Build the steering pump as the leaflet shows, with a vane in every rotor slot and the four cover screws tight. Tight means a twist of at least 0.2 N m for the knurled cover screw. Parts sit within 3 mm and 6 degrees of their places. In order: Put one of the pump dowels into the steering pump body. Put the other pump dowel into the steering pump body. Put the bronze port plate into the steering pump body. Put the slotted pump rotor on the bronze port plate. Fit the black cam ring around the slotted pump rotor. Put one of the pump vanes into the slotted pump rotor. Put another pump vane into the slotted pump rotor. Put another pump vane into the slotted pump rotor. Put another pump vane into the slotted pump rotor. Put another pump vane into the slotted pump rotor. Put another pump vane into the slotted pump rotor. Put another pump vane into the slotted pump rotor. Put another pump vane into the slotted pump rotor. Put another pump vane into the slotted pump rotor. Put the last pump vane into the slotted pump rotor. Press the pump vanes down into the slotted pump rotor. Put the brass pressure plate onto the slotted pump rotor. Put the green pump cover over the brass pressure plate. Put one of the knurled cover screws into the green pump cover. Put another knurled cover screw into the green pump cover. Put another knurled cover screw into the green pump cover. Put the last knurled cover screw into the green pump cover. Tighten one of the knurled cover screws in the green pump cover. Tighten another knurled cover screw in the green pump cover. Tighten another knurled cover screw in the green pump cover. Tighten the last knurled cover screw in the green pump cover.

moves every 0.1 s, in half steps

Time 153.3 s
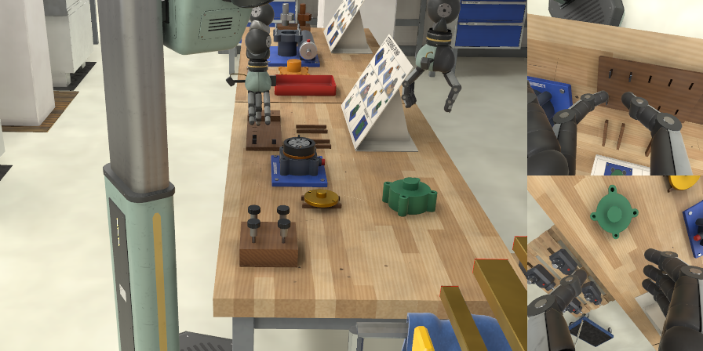C524 R604636673496600498410497543075t500453645i523545646m500545647r477545647e579536611 L496680759501599485495515599016t500518645i523397629m500484646r477397629e447569809

L476550530501512499500e490514498
L491550511501506499500e507524493
L497548503
L500534500
L499516499
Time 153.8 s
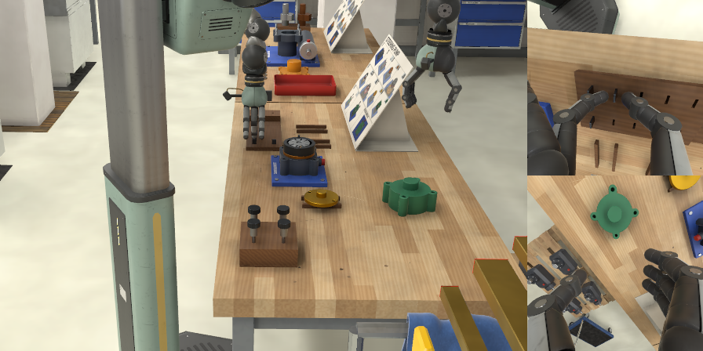C524 R605636672496600498410497543075t500453645i523545646m500545647r477545647e579536611 L494692762500599485499515599016t500517645i523397629m500484646r477397629e447574808

hold
hold
Lt500501500
Lt500497500m500503500
L497498497t500496500m500505500
Lt500496500
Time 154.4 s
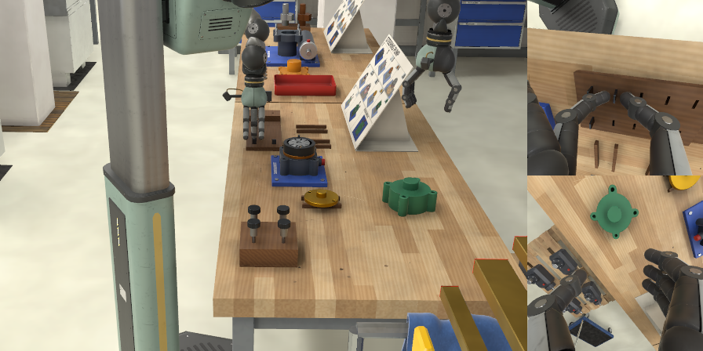C524 R605636673496600498410497543075t500453645i523545646m500545647r477545647e579536611 L494692762501599485499515599010t500515645i523397629m500487647r477397629e447574808

L497498497500498500500t500496500m500505500
Lt500496500m500505500
Lt500496500m500505500
Lt500496500m500505500
Lt500495500m500505500
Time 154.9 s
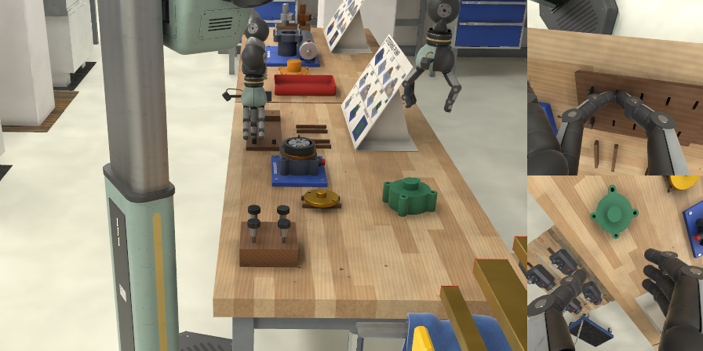C524 R604636672496600498410497543075t500453645i523545646m500545647r477545647e579536611 L494692762501599485499515599000t500510645i523397629m500492647r477397629e446574808

Lt500494497i500501501m500510495r500501501
Lt500483490i500503503m500528482r500505505
Lt500473482i500506505m500541467r500506505
Lt500471480i500508506m500542465r500506505
Lt500471481i500506505m500543465r500506505
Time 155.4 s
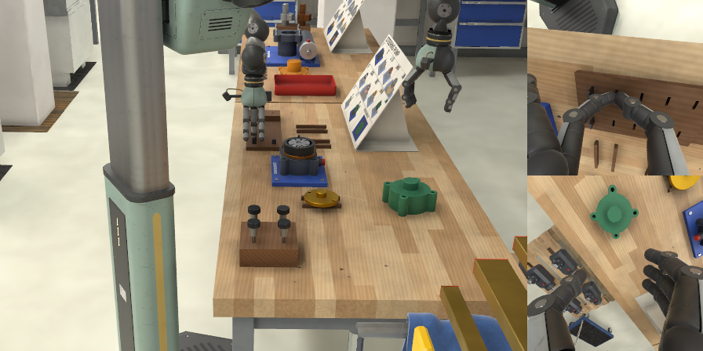C524 R605636672496600498410497543075t500453645i523545646m500545647r477545647e579536611 L494692762501599485499515599000t500507643i523404635m500494646r477403634e446574808

L500500497i500506505r500506505
Li500507505r500507505
L499498499i500505504
hold
Li500503502r500503502
L499496499
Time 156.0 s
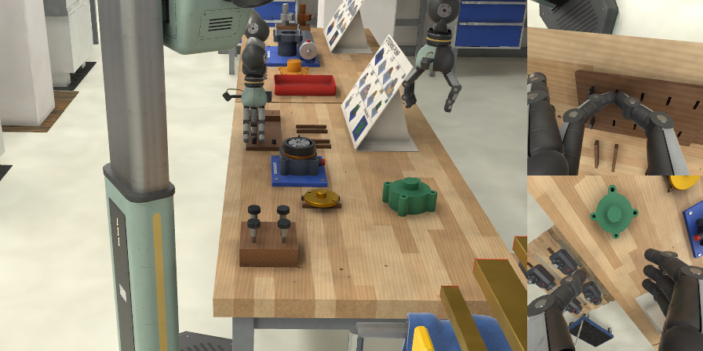C524 R605636672496600498410497543075t500453645i523545646m500545647r477545647e579536611 L494692762501599485499515599000t500507643i523411640m500494646r477411640e447574808

L499478499
L502458496500498500500
L512450478500486500500
L525454459500472500500
L534462445500462500500
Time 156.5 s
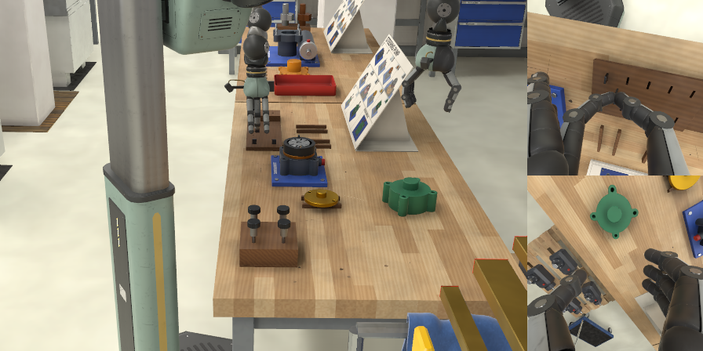C524 R604636673496600498410497543075t500453645i523545646m500545647r477545647e579536611 L497683757503599485488515598000t500507643i523413641m500494646r477413641e447571808

L540466440500456500500e556502487
L542470436500454503500
L543472437499454501500
L542472436500452500500
L539470435500452500500
